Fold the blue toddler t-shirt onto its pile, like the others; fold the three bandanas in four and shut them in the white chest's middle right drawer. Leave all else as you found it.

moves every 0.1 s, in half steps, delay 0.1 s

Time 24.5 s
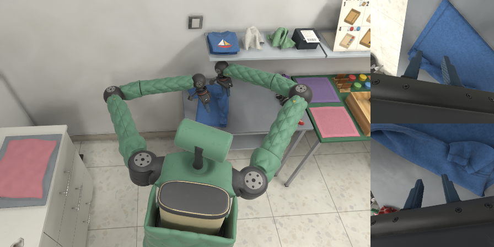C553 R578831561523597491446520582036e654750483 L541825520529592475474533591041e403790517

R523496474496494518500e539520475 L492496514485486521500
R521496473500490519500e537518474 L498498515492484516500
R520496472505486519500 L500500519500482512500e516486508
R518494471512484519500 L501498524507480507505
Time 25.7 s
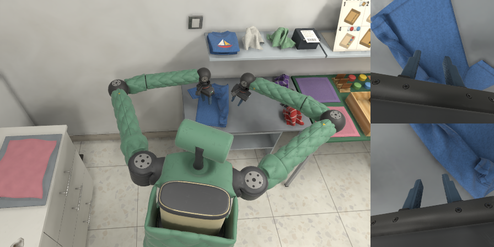C553 R590830541481598511421478558039e689762450 L545827539518598491431519569045e410781520

R498496492502498504506e501502498 L499500509504496500500e509498501
L497498501502500501497
L498496496500500500500
L499496497
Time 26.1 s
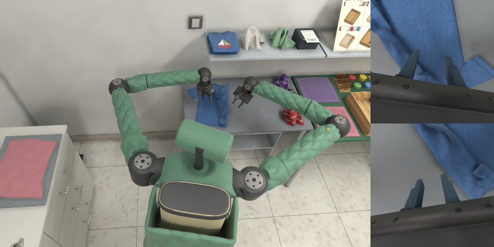C553 R590830538476596514421472554035e692763445 L546828543517598495427516566050e411780521

hold
hold
hold
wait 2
R497496498 L497496498
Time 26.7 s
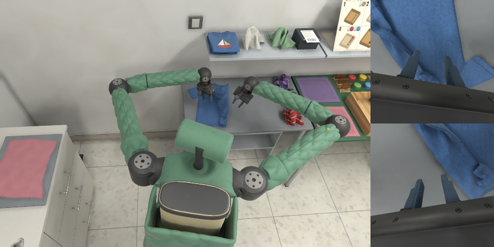C553 R590830538476596514421472554035e692763445 L546828542517598495427516566047e411780521

L494496499
hold
hold
hold
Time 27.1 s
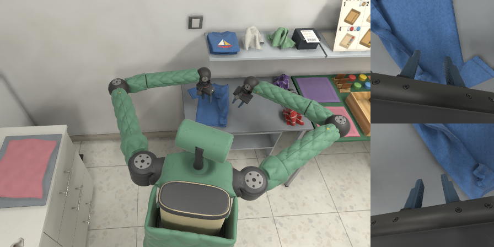C553 R590830538476596514421472554035e692763445 L545827543517598495427516566047e411780520

R499496483507492507503 L501500517506490501500
R497494467514484516500 L504504535512480503505
R495494462515482521500 L506504539511478505500
R492496464512482522496 L505504541509478508500
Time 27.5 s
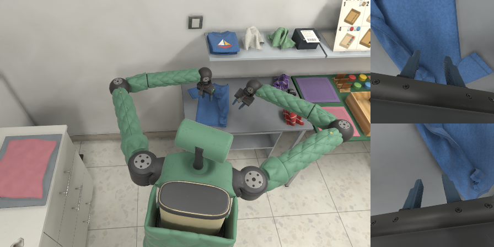C553 R590830534468593518419463546038e696766440 L547829548516599502421512560051e412779521

R486500466511482521500 L512506542508476510497
R483502466510482522500 L518506539507474511500e559486518
R481504467509482524500e516530470 L526508537506474513500
R477506465508480526500 L536506536506474513507e577490519
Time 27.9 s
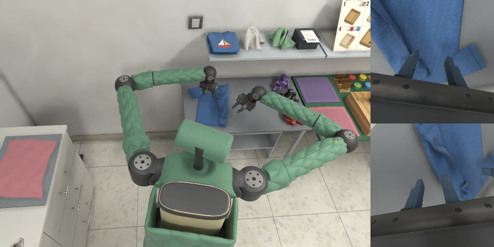C553 R587831527450585520421447531034e701772430 L551831557507599509410502544052e420776523

R474510465508480526500e512532477 L542506535506474513500
R473518467507482523500e509536485 L545514534505476515500e594510518
R469510469507482523500e505528489 L551502536508476514500e603504516
R468518468507482523500e502538492 L549512530506476513500e599506511
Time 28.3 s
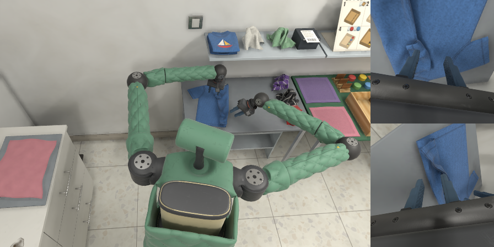C553 R582833520434573516429432517034e704778423 L562834566494599513404491527049e437773527

R471510475506486520500 L543502526505480510500
R479506480504490512500 L529502518503486507500
R486502489503494507500 L515500509503492502504
hold
